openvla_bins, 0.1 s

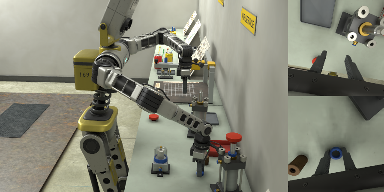R 243 326 1590, 1 94 34, -38 32 -87, 30. L 217 -35 1966, 1 94 34, -9 34 -94, 48. Base. Camera 865, 0 -94 -34

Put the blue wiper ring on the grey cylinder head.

128 127 127 128 128 128 1 116 137 140 127 96 116 128 128 128 128
